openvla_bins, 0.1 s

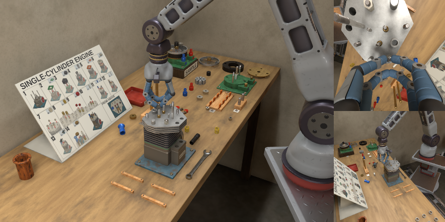R -27 -32 1165, -1 86 52, -100 -3 3, 5, tips 19 -11 143, 18 10 143, -18 4 143, -18 -5 143. Base. Camera 761, 0 -86 -52

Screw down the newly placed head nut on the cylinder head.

132 129 127 127 167 152 0 128 128 128 128 128 130 128 128 129 128 128 129 128 128 128
